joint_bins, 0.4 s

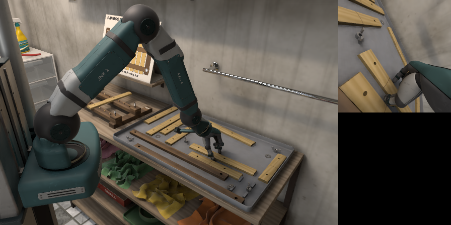R joints -15 41 117 -19 -30, 586 133 19, 20 -26 -95, 79 61 0, 24, tips 15 20 124, 15 74 125, 6 44 74. Torso joints 619. Base. Camera 202 -667 650, 21 86 -46, 97 -23 0

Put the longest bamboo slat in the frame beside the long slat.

128 127 128 129 128 10 128 138 127 129 119 127 128 128 127 128 128 128 128
